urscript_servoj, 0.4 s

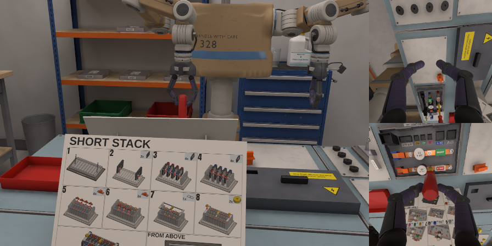R joints 111 11 -112 95 -70 19 89, 392 -130 222, 0 0 -100, 8 100 0, 24, tips 0 -21 145, 0 20 146. L joints 119 49 -119 117 -75 13 -25, 347 332 226, 0 0 -100, 100 0 0, 24, tips 0 20 146, 0 -20 146. Torso joints 627. Base. Camera 1551 25 537, -94 -12 -32, -13 99 1
servoj([1.9457, 0.1865, -1.9604, 1.6635, -1.2223, 0.3342, 1.5453]) # right
rq_move(206) # right
set_thumb([0.000, -0.021, 0.145]) # right
set_index([0.000, 0.020, 0.146]) # right
servoj([2.0763, 0.8476, -2.0836, 2.0447, -1.3112, 0.2299, -0.4324]) # left
rq_move(206) # left
set_thumb([0.000, 0.020, 0.146]) # left
set_index([0.000, -0.020, 0.146]) # left
set_torso([0.627])
set_base([0.000, 0.000, 0.0000])

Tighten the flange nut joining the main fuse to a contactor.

servoj([1.9226, 0.1945, -1.9241, 1.6556, -1.2591, 0.3192, 2.4355]) # right
rq_move(237) # right
set_thumb([0.000, -0.008, 0.140]) # right
set_index([0.000, 0.001, 0.139]) # right
servoj([2.0771, 0.8473, -2.0832, 2.0446, -1.3118, 0.2310, -0.4322]) # left
set_index([0.000, -0.021, 0.146]) # left
